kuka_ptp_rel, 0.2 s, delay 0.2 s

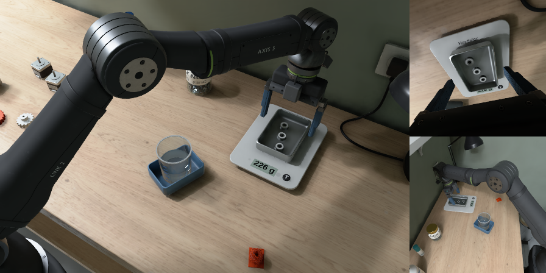R joints 28 58 42 -6 92 -27, 613 -340 71, -24 0 -97, 0 -100 0, 110. Camera -13 -516 759, 54 35 -77, 53 -85 -2

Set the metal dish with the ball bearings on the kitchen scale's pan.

PTP_REL {A1 -0.17, A2 0.42, A3 -3.95, A4 -0.04, A5 3.53, A6 -0.24}
